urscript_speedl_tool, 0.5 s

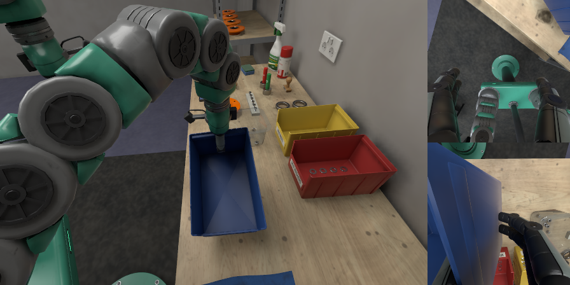R -13 399 391, -1 100 7, -7 -7 100, 0, tips 0 -8 145, 12 6 146, -12 5 145. L -327 233 379, 0 100 0, 54 0 -84, 126, tips 0 75 145, 12 -74 147, -12 -74 147. Camera 1484, -5 70 71, 100 8 0

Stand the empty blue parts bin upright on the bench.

speedl(in_tool([0.024, -0.039, 0.098, 0.28, 0.00, -0.08]), a=5) # right
rq_move(254) # right
set_thumb([0.000, 0.000, 0.000]) # right
set_index([0.000, -0.002, -0.001]) # right
set_middle([0.000, 0.001, 0.002]) # right
speedl(in_tool([0.000, 0.000, 0.000, 0.00, 0.00, 0.00]), a=5) # left
rq_move(0) # left
set_thumb([0.000, 0.000, 0.000]) # left
set_index([0.000, 0.000, 0.000]) # left
set_middle([0.000, 0.000, 0.000]) # left
